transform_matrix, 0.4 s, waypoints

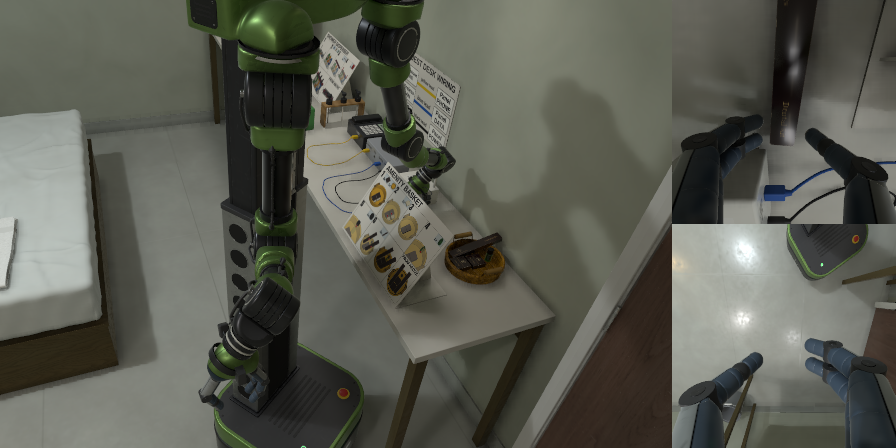R 223 -529 324, 0 0 -100, 50 87 0, 45, tips 0 -32 145, 12 31 146, -12 31 146. L 100 616 37, -5 4 -100, -65 -76 1, 45, tips 0 32 146, 12 -31 147, -12 -31 147. Base. Camera 626 -951 1208, -37 69 -62, 84 53 8
right matrix: -0.866 0.500 -0.004 0.223 0.500 0.866 -0.001 -0.529 0.003 -0.002 -1.000 0.324; gripper: 0.045; thumb: 0.000 -0.032 0.145; index: 0.012 0.031 0.146; middle: -0.012 0.031 0.146
left matrix: 0.754 -0.655 -0.054 0.100 -0.653 -0.756 0.040 0.616 -0.066 0.005 -0.998 0.037; gripper: 0.045; thumb: 0.000 0.032 0.146; index: 0.012 -0.031 0.147; middle: -0.012 -0.031 0.147
base: 0.000 0.000 0.000

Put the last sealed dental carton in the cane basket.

right matrix: -0.866 0.500 -0.004 0.223 0.500 0.866 -0.001 -0.529 0.003 -0.003 -1.000 0.324
left matrix: 0.753 -0.656 -0.053 0.100 -0.654 -0.755 0.040 0.616 -0.066 0.004 -0.998 0.018; gripper: 0.046; middle: -0.012 -0.030 0.147
